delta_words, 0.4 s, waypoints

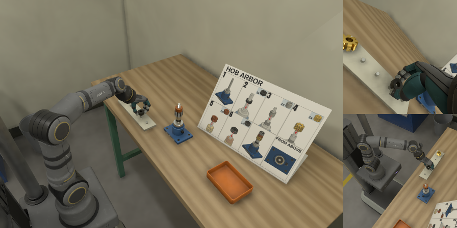R -130 735 875, 0 100 0, 82 0 57, 24, tips 13 21 104, 20 58 105, 5 58 105. Base. Camera 781, 1 65 76, 100 -1 0

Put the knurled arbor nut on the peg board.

R down 8 away 1 close 15t500509498i499497500m500496499
